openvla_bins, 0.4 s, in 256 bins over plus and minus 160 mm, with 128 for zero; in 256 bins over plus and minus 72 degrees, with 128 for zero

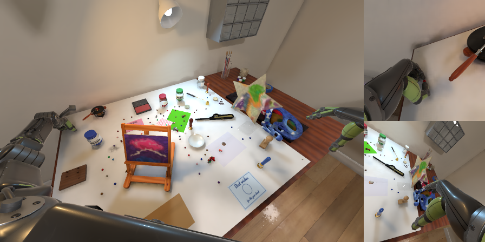R 468 35 405, 1 53 85, -1 -85 53, 96, tips 15 -12 123, 21 106 124, 4 106 125, -13 107 122, -28 104 102. L -670 50 758, 8 59 80, 79 46 -41, 1, tips 18 -34 106, 19 -56 107, 6 -43 74, -10 -40 66, -21 -39 60. Base. Head 10 48. Camera 592, 0 -67 -74

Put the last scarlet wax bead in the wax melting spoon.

128 128 128 128 128 128 255 128 128 128 128 128 128 128 128 128 128 128 128 128 128 128 128 128 128 128 128 128 1 128 125 128 128 130 128 128 128 127 128 128 128 128 128 127 128 128 128 128 128
